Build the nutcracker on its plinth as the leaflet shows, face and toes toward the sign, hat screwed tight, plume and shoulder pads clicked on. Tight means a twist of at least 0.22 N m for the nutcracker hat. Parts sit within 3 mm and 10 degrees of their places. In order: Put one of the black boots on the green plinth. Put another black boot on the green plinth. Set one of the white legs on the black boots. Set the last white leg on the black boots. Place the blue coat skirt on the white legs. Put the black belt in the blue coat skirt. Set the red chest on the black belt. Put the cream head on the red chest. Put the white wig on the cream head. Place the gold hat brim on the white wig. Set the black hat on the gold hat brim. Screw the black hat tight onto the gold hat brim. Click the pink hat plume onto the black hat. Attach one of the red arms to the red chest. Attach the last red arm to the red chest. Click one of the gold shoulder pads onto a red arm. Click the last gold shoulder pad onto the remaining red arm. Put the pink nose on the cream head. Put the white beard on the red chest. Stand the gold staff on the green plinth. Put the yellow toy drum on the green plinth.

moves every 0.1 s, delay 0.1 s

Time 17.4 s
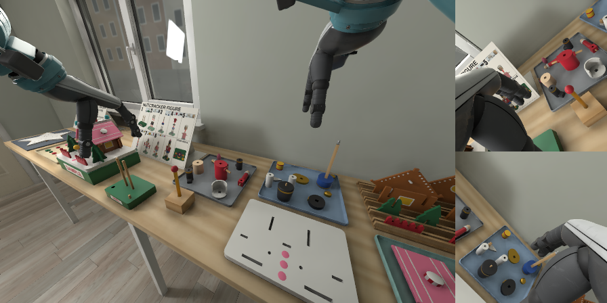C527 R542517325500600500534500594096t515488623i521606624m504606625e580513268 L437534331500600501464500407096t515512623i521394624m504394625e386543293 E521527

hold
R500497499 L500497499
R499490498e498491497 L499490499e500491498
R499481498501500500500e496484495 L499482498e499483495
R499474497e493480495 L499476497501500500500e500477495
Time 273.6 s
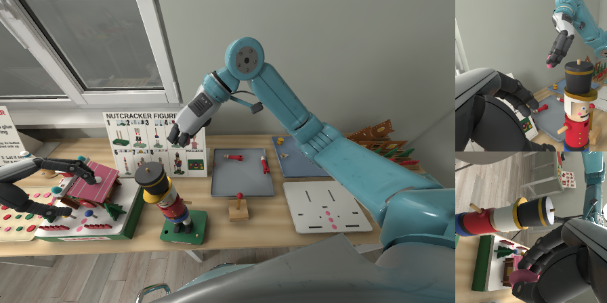C548 R473566321456586528441496419014t516531624i524561626m507561625e559570319 L424574287567574494462527412051t515486624i524420626m507421625e370536199 E484548

R483470462499488500500e476475507
R484471462499489500500e483466508
R485477463498490500500e487468506
R486486467498490500500e485480502
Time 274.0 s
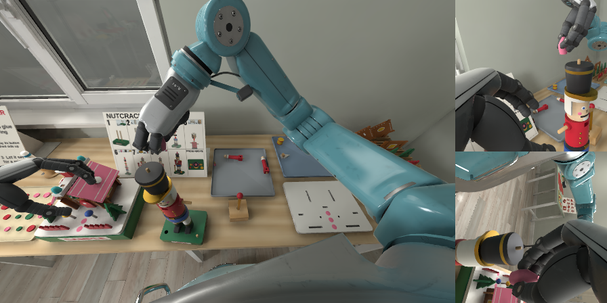C548 R467555306453586520454495411014t516531624i524561626m507561625e549558322 L424574287567574494462527412051t515486624i524420626m507421625e370536199 E484548

R491501479499492501500t501511496e489498499
R496512492499495501500e496511497
R500511499e501510498
R501504500
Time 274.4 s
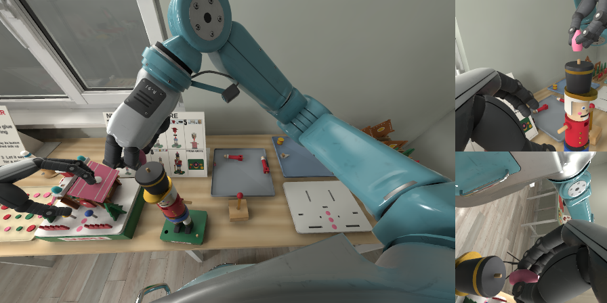C548 R462552294451586512466493406014t516531624i524561626m507561625e545556322 L424574287567574495462527412051t515486624i524420626m507421625e370536199 E484548

hold
hold
R501503500500500497500
R501506499500500495500
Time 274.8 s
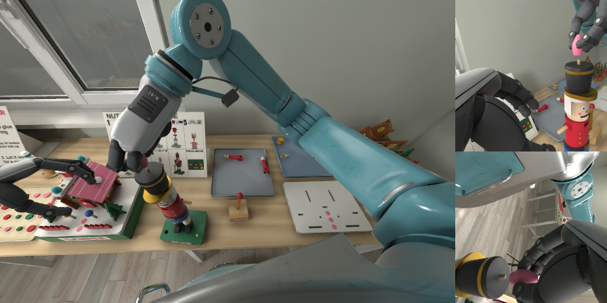C548 R462553294451586511466493406014t516531624i524561626m507561625e545556322 L424574287567574495462528412051t515486624i524420626m507421625e370536199 E484548

R501505499
R500503499
R500503500
R500503501
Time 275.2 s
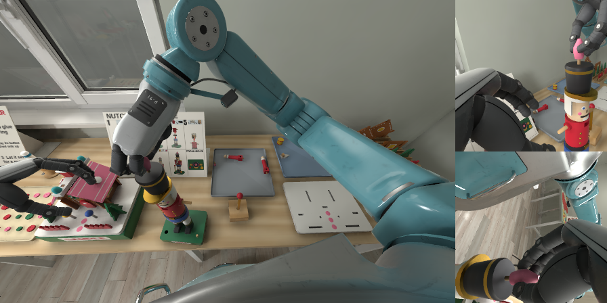C548 R462556293455588511466495406014t516531624i524561626m507561625e545556322 L424574287567574495462528412051t515486624i524420626m507421625e370536199 E484548

hold
R499500500
R500500499
R501500498
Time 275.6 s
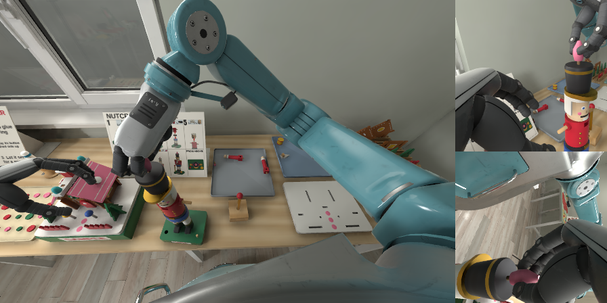C548 R462556294455588511466495406014t516531624i524561626m507561625e545557322 L424574287567574495462527412051t515486624i524420626m507421625e370536199 E484548

hold
R501500501
hold
R500501501
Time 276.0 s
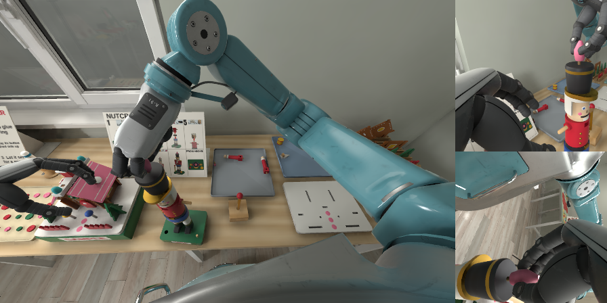C548 R463556293455588511466495406014t516531624i524561626m507561625e545557322 L424574287567574495462528412051t515486624i524420626m507421625e370536199 E484548

R500503500
R500503500
R500502500t500511497i498492497
hold
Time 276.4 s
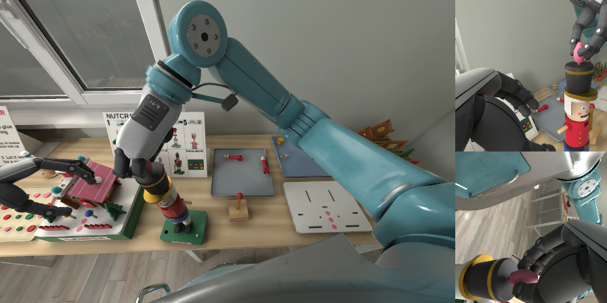C548 R463557293455588511466495406014t516531624i524561626m507561625e545557322 L424574287567574495462527412051t515486624i524420626m507421625e370536199 E484548

hold
hold
R499501500500500498500
R499503500
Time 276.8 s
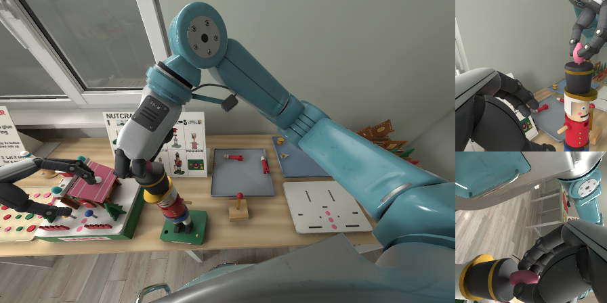C548 R463557293455588511466495406014t515531624i524560625m507561625e545557322 L424574287567574495462527412051t515486624i524420626m507421625e370536199 E484548

R499503500500500498500
R500503500
R500503500
hold
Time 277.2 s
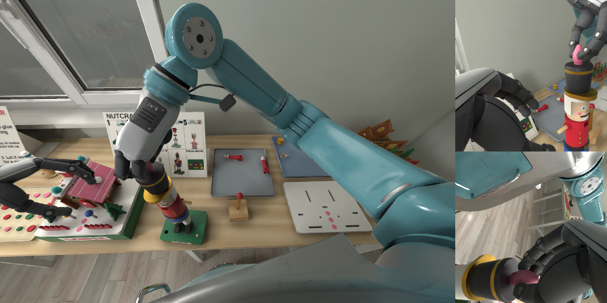C548 R462558293457590511466495406014t514531624i524560625m507561625e545557322 L424574287567574495462527412051t515486624i524420626m507421625e370536199 E484548

hold
Rt503511497i499493498
hold
R500501501
hold
R500501500
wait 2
R500500500
Rt502509498i499494498m500497499
R499499500t502507499i499495499
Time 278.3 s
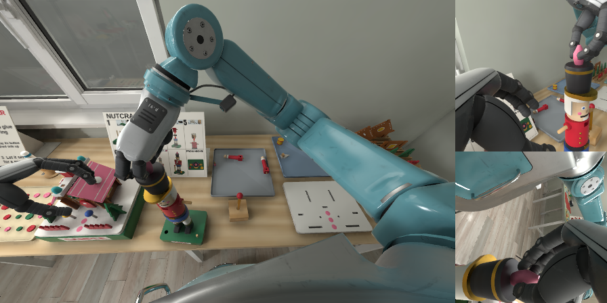C548 R463559293457590511466495406014t515531624i524560625m507561625e545557322 L424574287567574495462528412051t515486624i524420626m507421625e370536199 E484548

Rt502505499i499496499m500498500
R500498500
R500497500t501504499i499497499m499499500
R500496500
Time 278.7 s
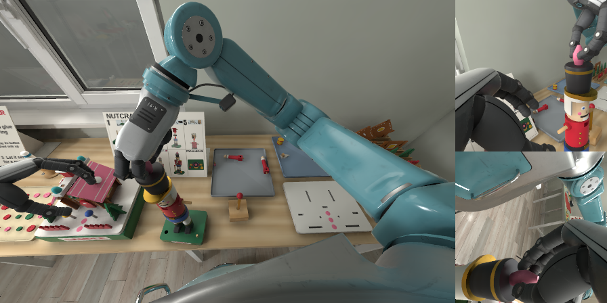C548 R462558293457590511466496406016t516530624i524560626m507561626e544557322 L424574287567574495462527412051t515486624i524420626m507421625e370536199 E484548

R500495500t500504499m500499499
R501495500t500503499
R500495500
R500495500i500498499
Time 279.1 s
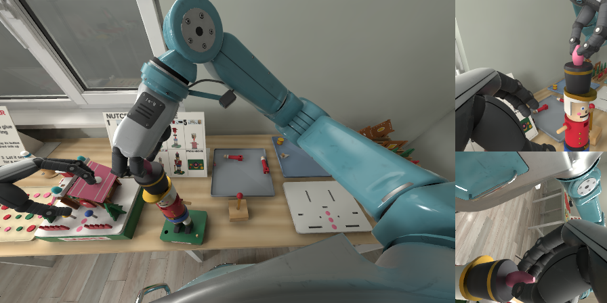C548 R462556293457590511466496406015t516531624i524560626m506561625e544556322 L424574287567574495462528412051t515486624i524420626m507421625e370536199 E484548

R500495500
R500496500t499502500
Rt499501500
hold
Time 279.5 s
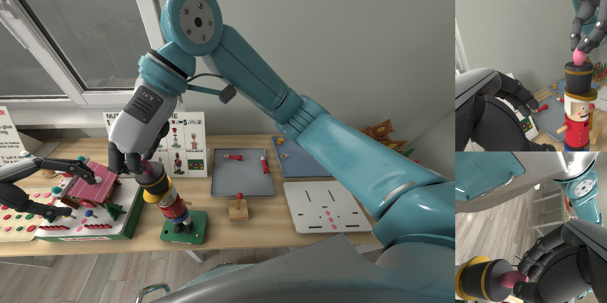C548 R462554293457590511466495406011t516533624i524558625m507560625e543554322 L424574287567574495462527412051t515486624i524420626m507421625e370536199 E484548

hold
R505489499499502501500
R512479500498506501500t500496501i500506501m500504501e513485505
R519483510496513501500t500490501i500512501m500510501e526490506
R524494522493520501500t500488500i500514500m500512500e537503504
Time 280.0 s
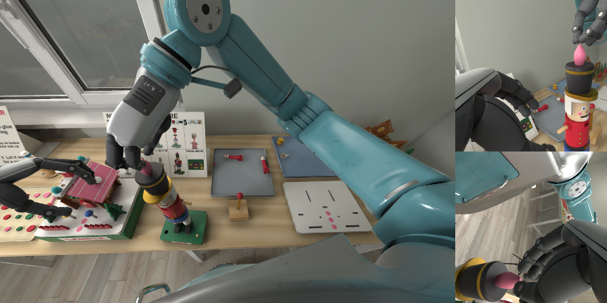C548 R465550293457589512462494408013t515533624i524559625m507561625e546551323 L424574287567574495462528412051t515486624i524420626m507421625e370536199 E484548

R525505533490524502500t500491500m500509500
R524511539489526502500
R523516540490527502500
R522518540490527502500
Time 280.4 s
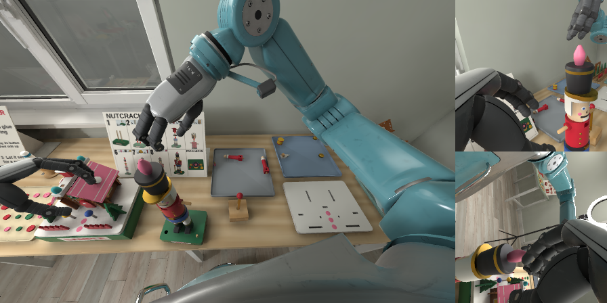C548 R475550306459590514434482427036t515521624i524573625m507573625e563555323 L424573287567574495462528412051t515486624i524420626m507421625e370536199 E484548

R522521539490526502500
R522524538490526502500
R521526536490527501500
R519528535490527501500
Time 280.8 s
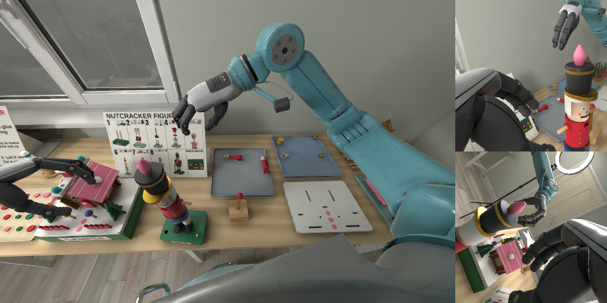C548 R484559324463591516412471462038t515520624i524573625m507573625e580563318 L424573287567574495462528412051t515486624i524420626m507421625e370536199 E484548

R519531533491527502500
R519534531491527502500
R518536529490526502500
R517537529490526502500
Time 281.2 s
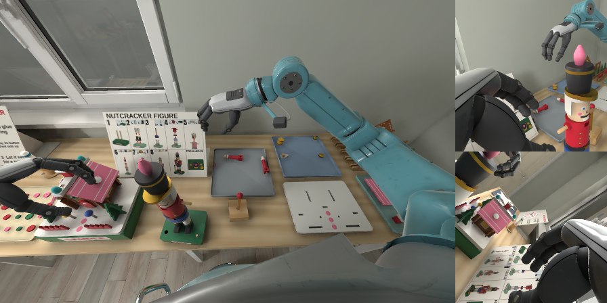C548 R493573338467593516406466504038t515520624i524573625m507573625e592570311 L424573287567574495462528412051t515486624i524420626m507421625e370536199 E484548

R517538529491527502500
R517538528491527501500
R516539526490527501500
R515540525490527502500
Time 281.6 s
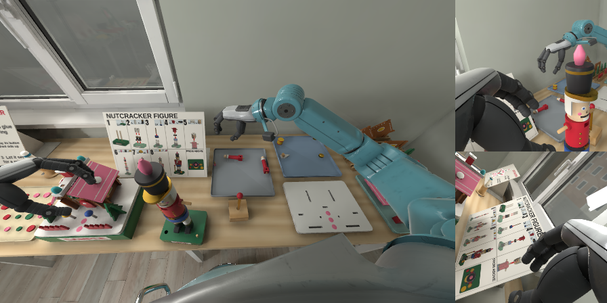C548 R501589351471595514417467545038t515520624i524573625m507573625e597576305 L424573287567574495462528412051t515486624i524420626m507421625e370536199 E484548

R515540524491527502500
R515540524491527502500
R515541524490527501500
R515542524490527501500
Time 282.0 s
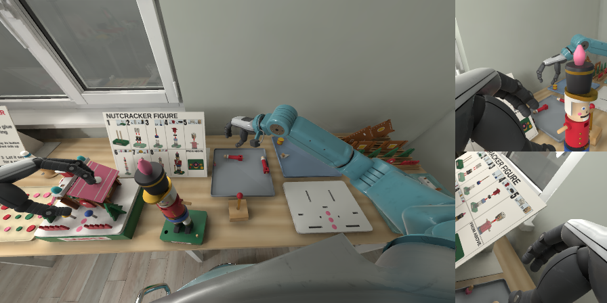C548 R507606361473596511442474578038t515520624i524573625m507573625e595584300 L424573287567574495462527412051t515486624i524420626m507421625e370536199 E484548

R514542524490527502500
R513542523490527502500
R513542521490527501500
R511542518491526501500
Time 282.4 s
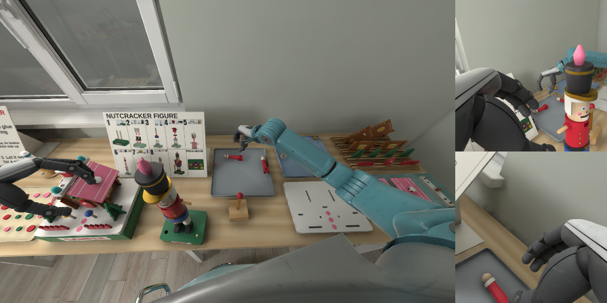C548 R514624372474596507478487597038t515520624i524573625m507573625e587592297 L424573287567574495462527412051t515486624i524420626m507421625e370536199 E484548

R506539512493521501500
R502533506495515500500
R499519501497508500500
hold
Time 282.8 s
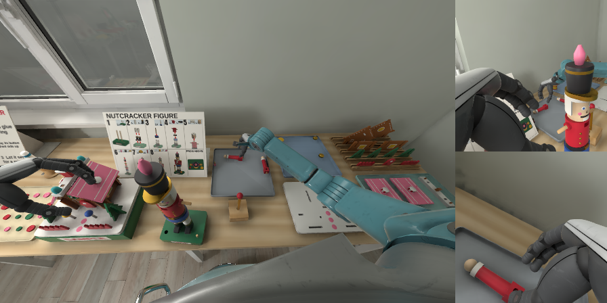C548 R518641377474596504509499600038t515521624i524573625m507573625e577597295 L424573287567574495462527412051t515486624i524420626m507421625e370536199 E484548

hold
R500500500
R500502500
R500512500
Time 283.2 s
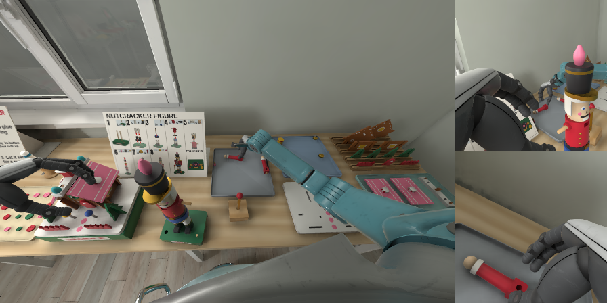C548 R517643377474596504512499599038t515521624i524573625m507573625e576598295 L424573287567574495462527412051t515486624i524420626m507421625e370536199 E484548

R501521499500501499500
R501520499
R500514500e499500500
R500507500e500498501
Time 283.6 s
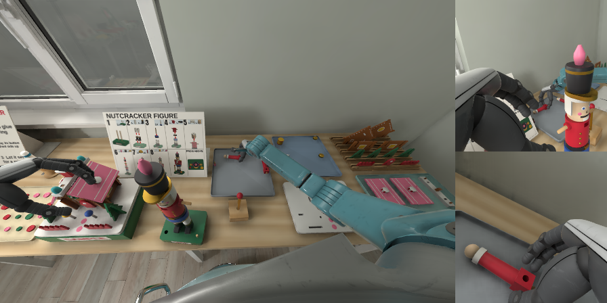C548 R518650377475597504513500599038t515521624i524573625m507573625e574599294 L424573287567574495462527412051t515486624i524420626m507421625e370536199 E484548

R501502501t500503500i500498500m500497500
Rt500509500i500493500m500491500
R500501500t500512500i500489500m500488500
Rt500511500i500489500m500488500
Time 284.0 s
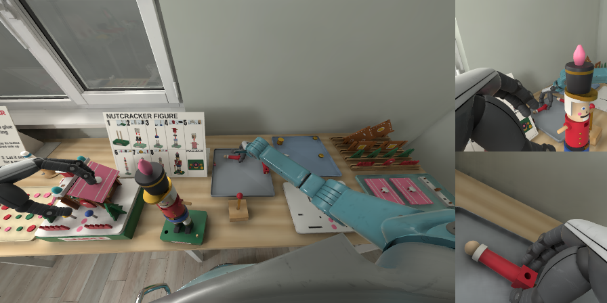C548 R518652377475597504513499599028t515526624i524569625m507568626e574599294 L424574287567574495462528412051t515486624i524420626m507421625e370536199 E484548

Rt500504500i500493500m500494500
Rt500500499i500501500m500498499
Rt501507497i499499499m499497497
R500498500t501514496i499496499m499494497
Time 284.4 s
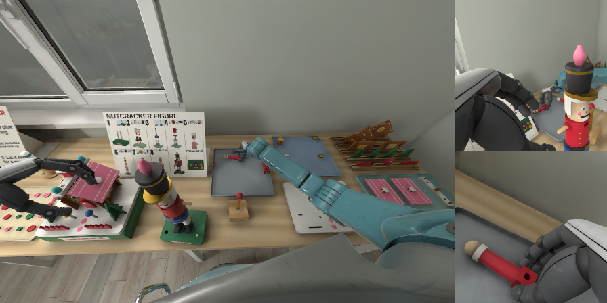C548 R518652377475597504513499599020t515528625i524563625m507562626e574599294 L424574287567574495462528412051t515486624i524420626m507421625e370536199 E484548

R500494500t501517495i499493498m499493497
R500490501t501515496m500492497
R500487501i499492498m500491497
R500487500
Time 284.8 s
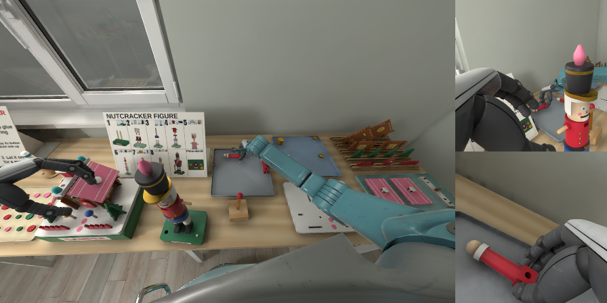C548 R518649377475597504513499599017t515531624i524563625m506562625e574599294 L424574287567574495462528412051t515486624i524420626m507421625e370536199 E484548

R500488499
R500493500
R500497500
hold
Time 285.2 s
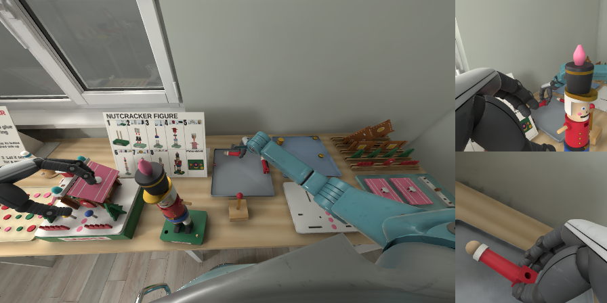C548 R518645377475597504513499599017t515530624i524563625m507562626e576598295 L424574287567574495462528412051t515486624i524420626m507421625e370536199 E484548

hold
R499490498499491498500
R497480496499481495500
R495476491500475494500
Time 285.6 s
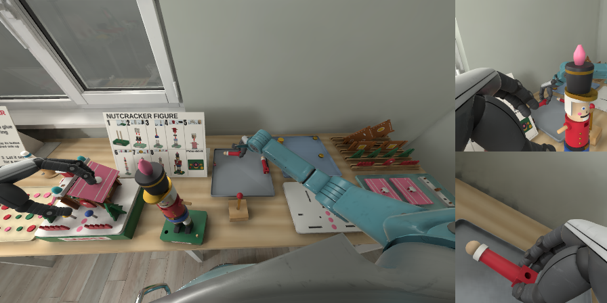C548 R518642376477597501504500600017t515530624i524563625m507562626e577597296 L424574287567574495462528412051t515486624i524420626m507421625e370536199 E484548

R493477484500472493500
R491478480500471494500
R490479477501471495500
R490480476503471495500
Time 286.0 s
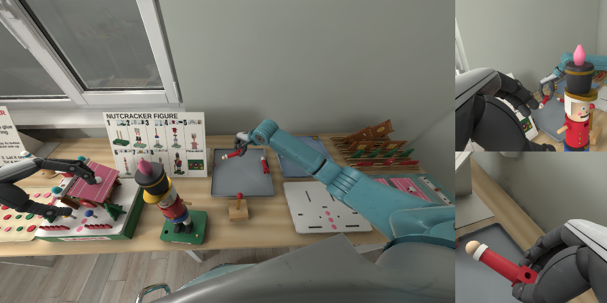C548 R515632369487599495464500593017t515530624i524563625m507562626e583591300 L424574287567574495462528412051t515486624i524420626m507421625e370536199 E484548

R490481476504471496500
R490482477504471497500
R491482477505471497500
R491482475506471498500
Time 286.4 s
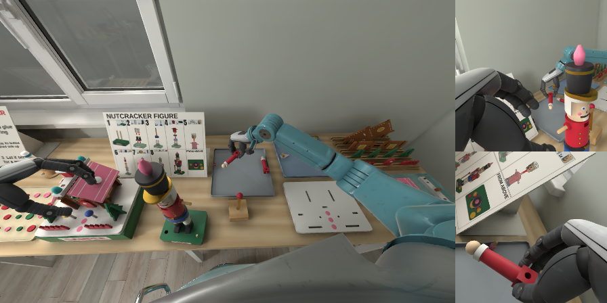C548 R510624359495600498428498569017t515530624i524563625m507562626e589586302 L424574287567574495462528412051t515486624i524420626m507421625e370536199 E484548

R491482475506471499500
R490483474507471500500
R490484474508471501500
R491484474509472502500
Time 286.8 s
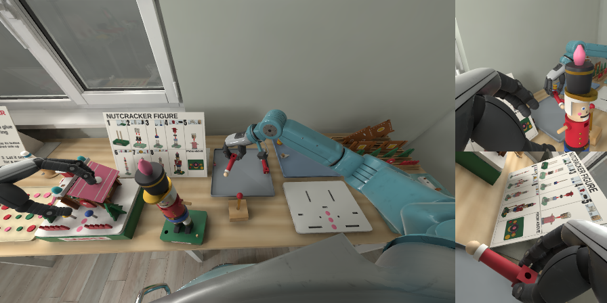C548 R507617349496600506407494538017t515530624i524563625m507562626e592582303 L424574287567574495462528412051t515486624i524420626m507421625e370536199 E484548

R492485473509472503500
R492486472509473503500
R493487472510473504500
R493488472511473506500
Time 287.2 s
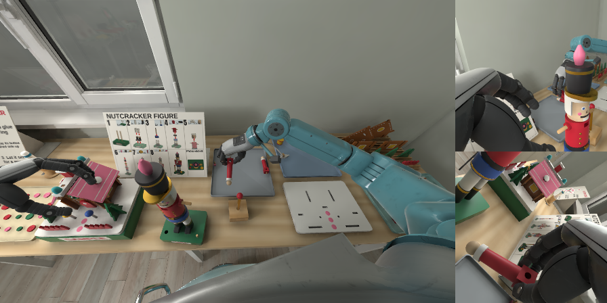C548 R503611338488598517401489496017t515530624i524563625m507562626e595580302 L424574287567574495462528412051t515486624i524420626m507421625e370536199 E484548

R494489472511474507500
R495490472512475508500
R494491471512475509500
R494493471513475509500
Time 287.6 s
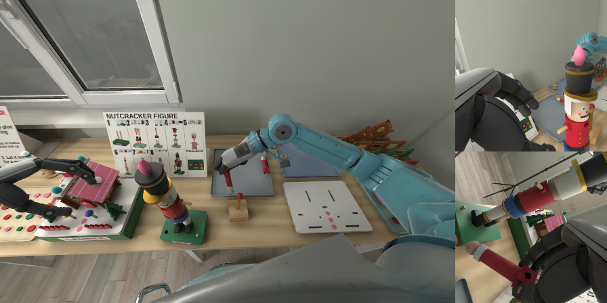C548 R500605326470592526412484456017t515530624i524563625m507562626e599579301 L424574287567574495462528412051t515486624i524420626m507421625e370536199 E484548

R495494471513475510500
R495494471513476512500
R495495471513477513500
R495496471513478514500
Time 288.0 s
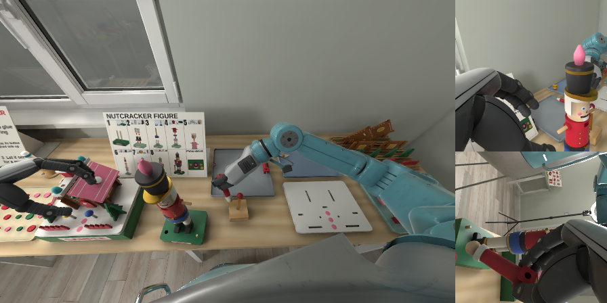C548 R496602311443578527440484422017t515530624i524563625m507562626e601581297 L424574287567574495462528412051t515486624i524420626m507421625e370536199 E484548

R494497472513479516500
R493497472513479517500
R492497473513480518500
R488498476513481518500t500515496m499492497
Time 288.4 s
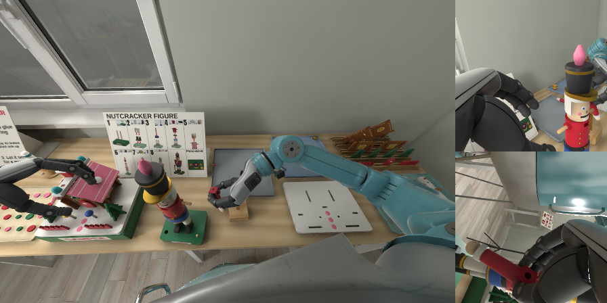C548 R494600300423560520467489406017t515530624i524563625m507562626e602585292 L424574287567574495462528412051t515486624i524420626m507421625e370536199 E484548

R484499481512483518500
R482500490509486516500
R482501498507490512500
R488500501504495506500
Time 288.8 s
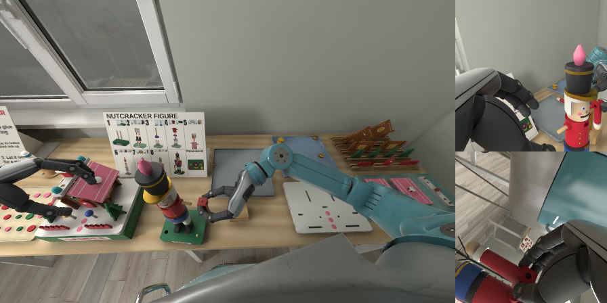C548 R486598291406533505495501400017t515530624i524563625m506562626e597592289 L424574287567574495462527412051t515486624i524420626m507421625e370536199 E484548

hold
L500500500
hold
R500501500500501500500
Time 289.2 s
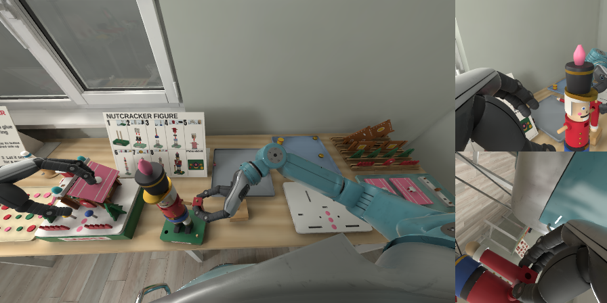C548 R484598292405530504497503400017t515530624i524563625m506562626e593594290 L424574287567574495462527412051t515486624i524420626m507421625e370536199 E484548

R499501497499505501500
R498501495499508501500e509500492
R498500496499506501500
hold
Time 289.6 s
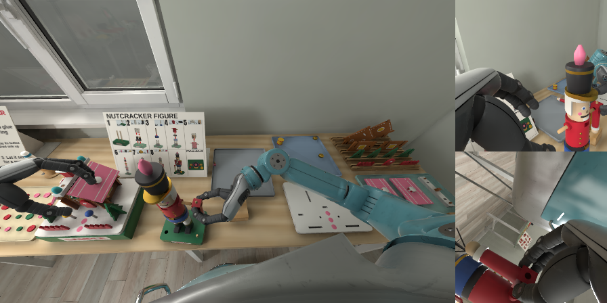C548 R483598291405529509491502400017t515530624i524563625m506562626e595595288 L424574287567574495462527412051t515486624i524420626m507421625e370536199 E484548

hold
hold
R499501500
R497501501
R497500501
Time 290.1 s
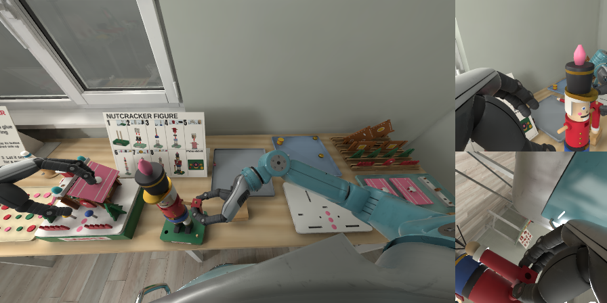C548 R483598291405529511489502401017t515530624i524563625m506562626e595595287 L424574287567574495462528412051t515486624i524420626m507421625e370536199 E484548

R498500501
R498499500
hold
R499500499
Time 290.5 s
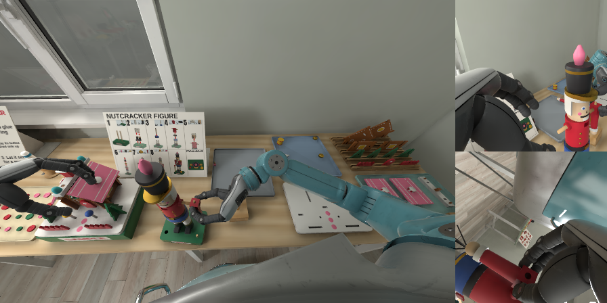C548 R482598291405529511489502401017t515530624i524563625m506562626e594595288 L424574287567574495462527412051t515486624i524420626m507421625e370536199 E484548

R499501499
hold
R499501501
hold
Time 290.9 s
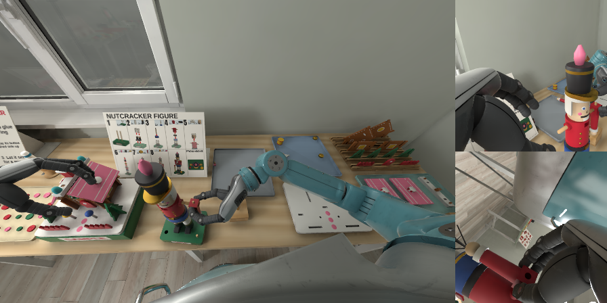C548 R482599291405528511489502401017t515530624i524562625m506562626e594595288 L424574287567574495462527412051t515486624i524420626m507421625e370536199 E484548

R499500501
R498499501
R497499500
R497500500
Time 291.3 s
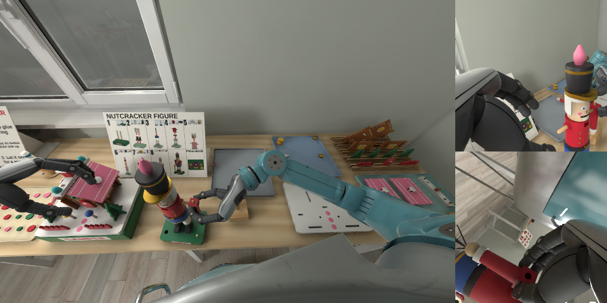C548 R481599291405528511489502401017t514530624i524562625m506562626e593595288 L424574287567574495462527412051t515486624i524420626m507421625e370536199 E484548

hold
R500500500
hold
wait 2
R496500501499500500500
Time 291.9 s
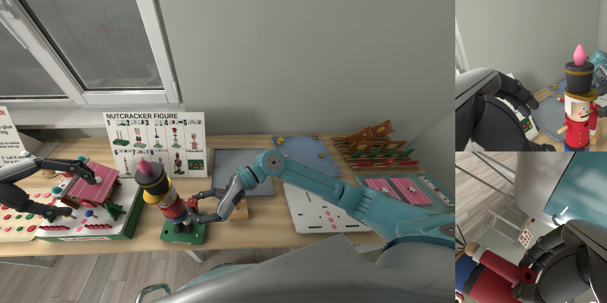C548 R480598291405529511489502401017t514530624i524562625m506562626e593596289 L424574287567574495462527412051t515486624i524420626m507421625e370536199 E484548

R493500501498499500500
R492500502499497500500
R493499503500496500500
R494499504500496500500
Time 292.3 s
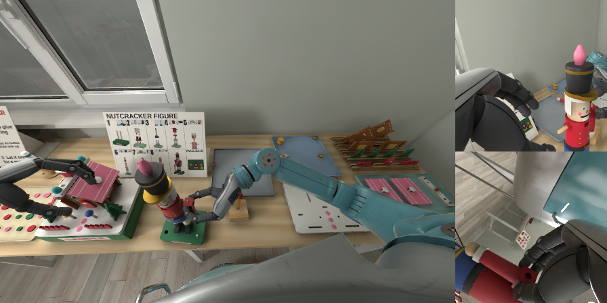C548 R478598292405529508492500400017t514530624i524562625m506562626e590596290 L424574287567574495462527412051t515486624i524420626m507421625e370536199 E484548

R495499503499497500500
hold
hold
hold
